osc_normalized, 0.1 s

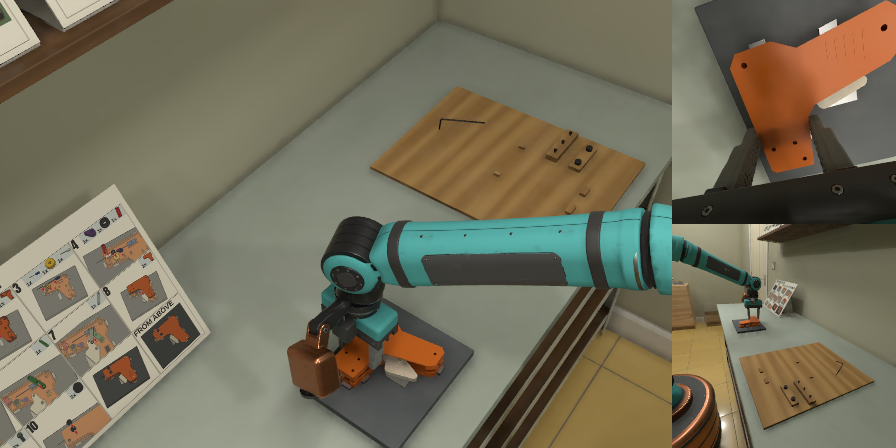R 516 357 51, 0 0 -100, -96 -29 0, 51. Camera -65 717 1060, 60 -34 -73, -53 -85 -4

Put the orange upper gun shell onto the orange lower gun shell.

[0.000, 0.000, -0.013, 0.000, 0.000, 0.000, 0.18]
